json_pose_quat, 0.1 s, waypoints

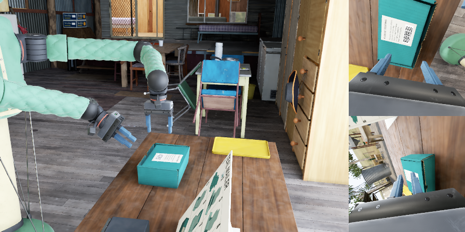R 798 227 169, 72 39 -57, -50 -28 -82, 21. L 797 389 175, 3 1 -100, -88 -48 -4, 80. Base. Camera 1682 -549 646, -62 72 -30, 76 65 1
{"right": {"position": [0.798, 0.227, 0.169], "rotation": [0.397, -0.764, 0.450, -0.237], "gripper": 0.021}, "left": {"position": [0.797, 0.389, 0.175], "rotation": [0.015, -0.860, 0.510, -0.011], "gripper": 0.080}, "base": [0.000, 0.000, 0.000]}

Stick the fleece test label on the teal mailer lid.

{"right": {"position": [0.799, 0.227, 0.168], "rotation": [0.400, -0.762, 0.452, -0.236]}, "left": {"position": [0.775, 0.405, 0.191], "rotation": [0.012, -0.863, 0.506, -0.009]}, "base": [-0.001, 0.000, -0.001]}
